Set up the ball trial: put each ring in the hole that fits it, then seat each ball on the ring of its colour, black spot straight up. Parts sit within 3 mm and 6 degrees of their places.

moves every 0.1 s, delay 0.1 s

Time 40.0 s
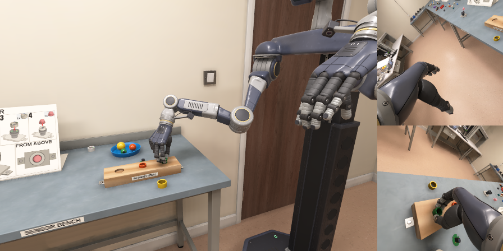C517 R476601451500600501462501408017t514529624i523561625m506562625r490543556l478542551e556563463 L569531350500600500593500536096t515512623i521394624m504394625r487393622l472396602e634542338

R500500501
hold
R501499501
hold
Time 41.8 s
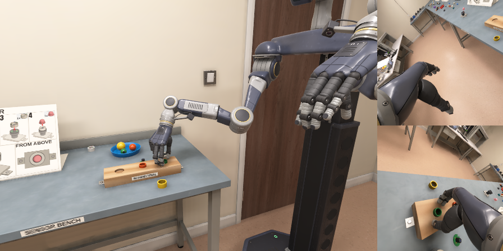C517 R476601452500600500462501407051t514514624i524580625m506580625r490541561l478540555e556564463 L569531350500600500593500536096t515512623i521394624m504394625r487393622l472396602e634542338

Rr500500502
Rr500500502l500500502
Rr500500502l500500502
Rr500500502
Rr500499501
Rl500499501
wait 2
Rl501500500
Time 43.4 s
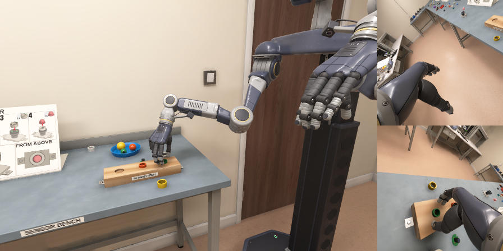C517 R476598451500600500462500407053t514513624i524580625m506581625r490540566l479539559e555562462 L569531350500600500593500536096t515512623i521394624m504394625r487393622l472396602e634542338

R502483496e498491493
R502487487499502500500e502493492
R502494479500504500500
R501499474500505500500
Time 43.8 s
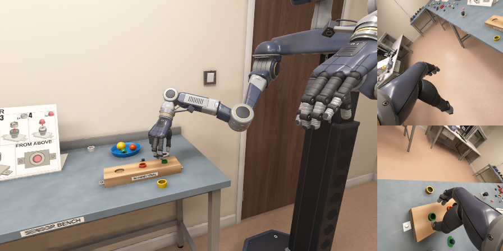C517 R477592448500600500461500408053t514513624i524580625m506581625r490540566l479539559e555560459 L569531350500600500593500536096t515512623i521394624m504394625r487393622l472396602e634542338

R501500471500505500500
R501501470500505500500
R502501470500505501500
R502502471499505501500
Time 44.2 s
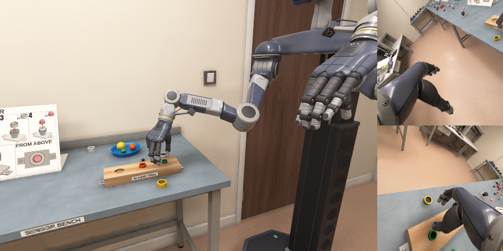C517 R476593433500600500453501412053t514513624i524580625m506581625r490540566l479539559e560559455 L569531350500600500593500536096t515512623i521394624m504394625r487393622l472396602e634542338

R502503473499505500500
R501509481500503500500e504497495
R500514490500502501500
R500515496
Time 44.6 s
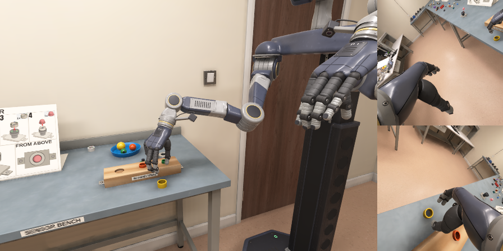C517 R476596423500600500448501415053t515513624i524580625m506581625r490540566l479539559e562558453 L569531350500600500593500536096t515512623i521394624m504394625r487393622l472396602e634542338

R500514500
R500511502
R501507502
R501503502
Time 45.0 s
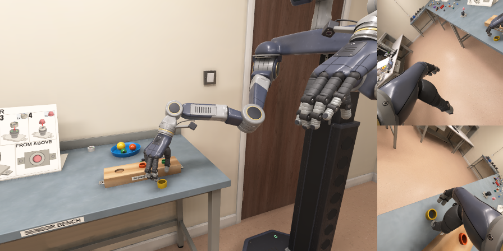C517 R476602422500600500447500415053t515513624i524580625m506581625r490540566l479539559e563560454 L568531350500600500593500536096t515512623i521394624m504394625r487393622l472396602e634542338

hold
hold
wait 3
R500498501
hold
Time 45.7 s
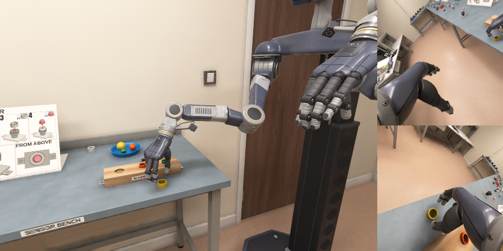C517 R476602422500600500447500415053t515513624i524580625m506581625r490540566l479539559e563560454 L569531350500600500593500536096t515512623i521394624m504394625r487393622l472396602e634542338

hold
hold
R501501502
R501502502
R501505502
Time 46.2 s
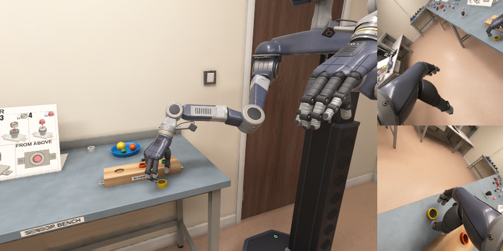C517 R476602422500600500447500415053t515513624i524580625m506581625r490540566l479539559e563560454 L569531350500600500593500536096t515512623i521394624m504394625r487393622l472396602e634542338

R501507502
R501509502500500499500
R501510501
R501509501
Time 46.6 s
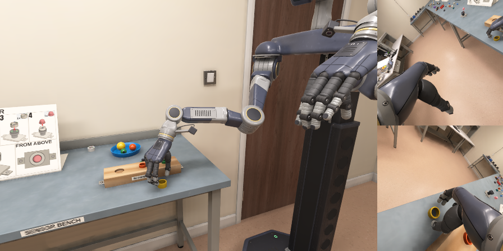C517 R476607423501600500447501415053t515513624i524580625m506581625r490540566l479539559e563561456 L569531350500600500593500536096t515512623i521394624m504394625r487393622l472396602e634542338

R501508502
R501505502
R500503501
hold
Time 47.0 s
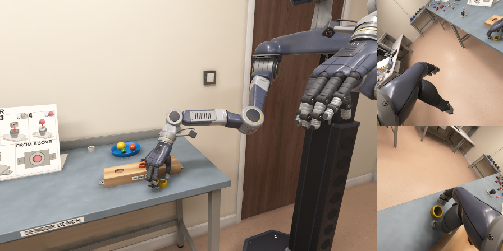C517 R476609423500600500447500415053t515513624i524580625m506581625r490540566l479539559e563562456 L569531350500600500593500536096t515512623i521394624m504394625r487393622l472396602e634542338

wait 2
Rt500505500i500495500m500495500
hold
Rt500505500i500495500m500495500
Rt500504500i500495500m500495500
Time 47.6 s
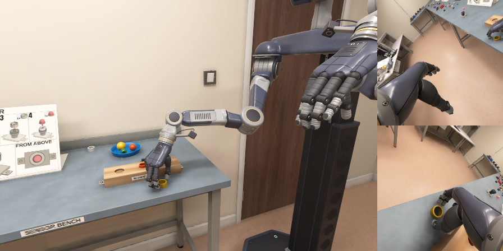C517 R476609423500600500447500415046t515516624i524577625m506577625r490540566l479539559e563562456 L569531350500600500593500536096t515512623i521394624m504394625r487393622l472396602e634542338

Rt500504500m500495500
Rt500504500i500496500m500495500
Rt500504500i500496500m500495500
Rt500504500i500496500m500495500
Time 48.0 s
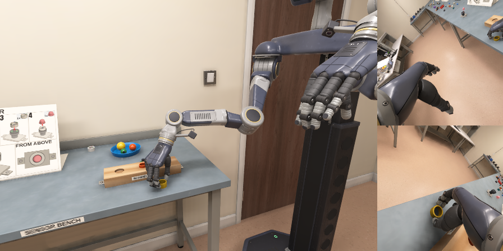C517 R476609423500600500447500415035t515521624i524571625m506571625r490540566l479539559e563562456 L569531350500600500593500536096t515512623i521394624m504394625r487393622l472396602e634542338

Rt500504500i500496500m500495500
Rt500499500i500501500m500495500
Rt501503500i500499500m500499500
Rt501511498i499496499m500497498r500500498l500500498
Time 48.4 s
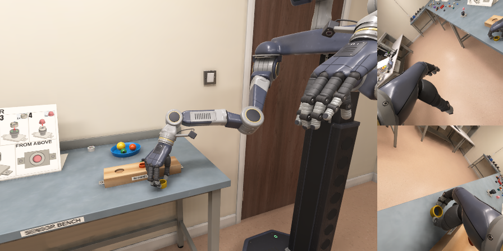C517 R476609423500600500447500415030t515522624i524569625m506566626r490540566l479539559e563562456 L569531350500600500593500536096t515512623i521394624m504394625r487393622l472396602e634542338

Rt501514497i499494499m500496498r500500497
Rt500510498i499495499m500496498r500500497l501500497
Rt500510497i499494498m500495498r500500497
Rr500500497l501501498
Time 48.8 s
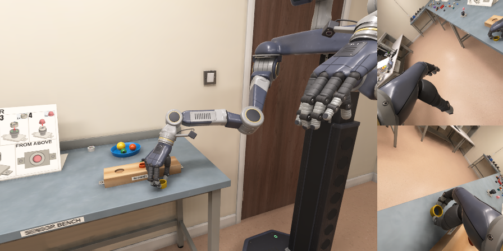C517 R476609423500600500447500415028t515525624i524569625m506566625r490540563l479539557e563562456 L569531350500600500593500536096t515512623i521394624m504394625r487393622l472396602e634542338

Rt501511497r500500497l500500498
Rr500500497l500500498
Rl500500498
R501498502t501512497m500495498r500501497l500501498
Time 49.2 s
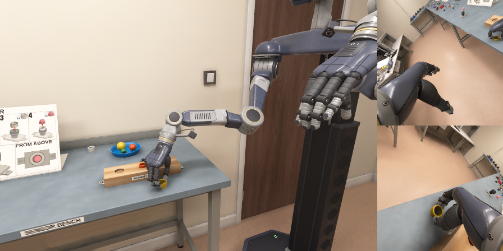C517 R476609423500600500447500415027t515525624i523568625m506566625r491540559l479540554e563562456 L569531350500600500593500536096t515512623i521394624m504394625r487393622l472396602e634542338

R501495502t501513497i500494499l500501498
R500490502m500494498
R499483503i499493499r499501499l500501499
R499477505t501513497e496491494
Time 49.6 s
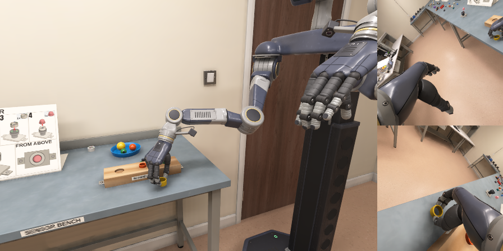C517 R476605423500600500447500415027t515525624i524568625m506566625r490541557l479541552e563561456 L569531350500600500593500536096t515512623i521394624m504394625r487393622l472396602e634542338

R498474506t501514497r499502499l500501499e495489493
R498474505
R497475505i499492498
R499480504t501514497m500493498
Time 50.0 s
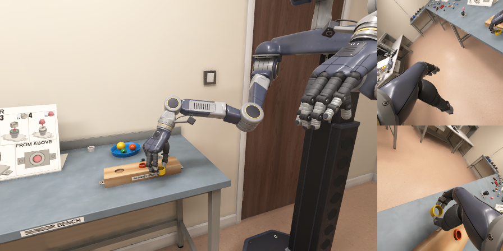C517 R475594425500600500447500415027t515525624i524568625m506566625r490543556l478542551e561557453 L569531350500600500593500536096t515512623i521394624m504394625r487393622l472396602e634542338

R500487503t502515497
R501493502t502515496
hold
hold
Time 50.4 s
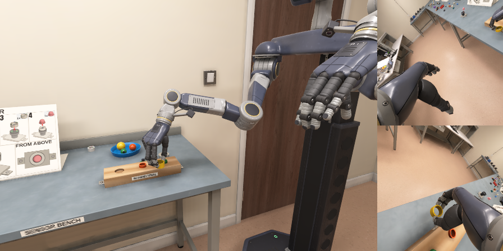C517 R475591426500600500447500415027t515525624i524568625m506566625r490543556l478542551e560556453 L569531350500600500593500536096t515512623i521394624m504394625r487393622l472396602e634542338

hold
B503498502
B513492507
R499500502 B526483513
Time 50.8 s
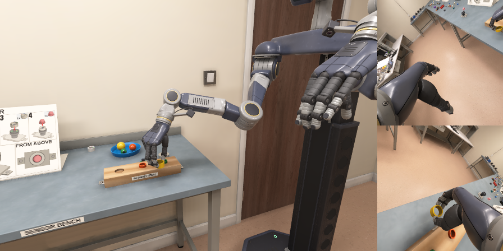C517 R474590424500600500448500415027t515525624i524568625m506566625r490543556l478542551e558556453 L568531350500600500593500537096t515512623i521394624m504394625r487393622l472396602e632542339

B536477518
B541475520
B539476519
B531480516
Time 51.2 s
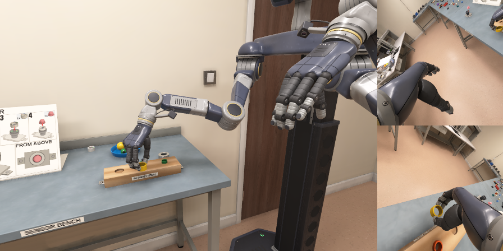C517 R454591420501600500453501412027t515525624i524568625m506566625r490543556l478542551e538556452 L552532351501600500591499542096t515512623i521394624m504394625r487393622l472396602e619542343

B519488510
hold
hold
hold
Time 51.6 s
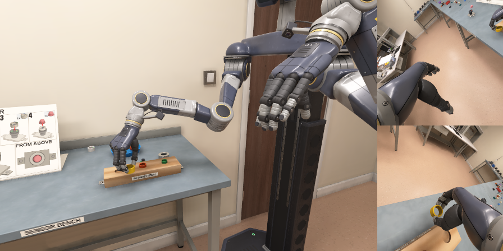C517 R451590418500600500455500411027t515525624i524568625m506566625r490543556l478542551e534556451 L551531350500600500590500543096t515512623i521394624m504394625r487393622l472396602e617542344

hold
hold
hold
hold
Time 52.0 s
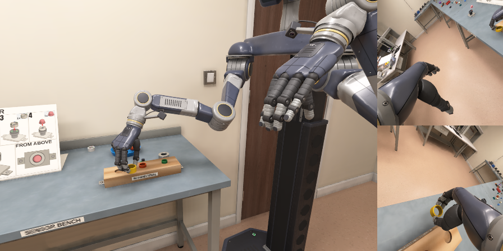C517 R450591417501600500455501411027t515525624i524568625m506566625r490543556l478542551e533556452 L550532350500600500590500543096t515512623i521394624m504394625r487393622l472396602e616542344

hold
hold
hold
R498500503
